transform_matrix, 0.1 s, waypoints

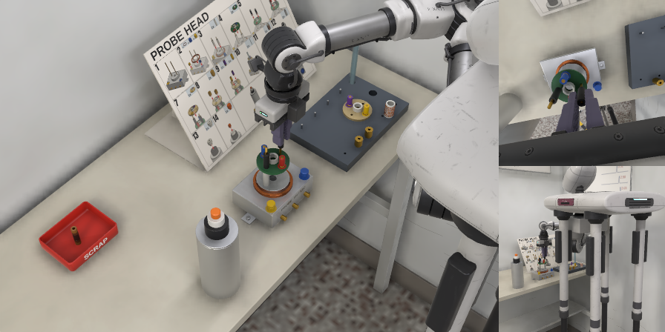R 602 19 169, 0 0 -100, 10 -99 0, 11. Base. Camera -97 766 1258, 48 -45 -76, -70 -72 -1
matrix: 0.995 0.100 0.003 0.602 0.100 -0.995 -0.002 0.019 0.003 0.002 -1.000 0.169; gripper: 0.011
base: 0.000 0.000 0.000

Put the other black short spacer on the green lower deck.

matrix: 0.994 0.113 -0.001 0.602 0.113 -0.994 -0.005 0.019 -0.001 0.005 -1.000 0.149; gripper: 0.008
base: 0.001 0.000 0.000
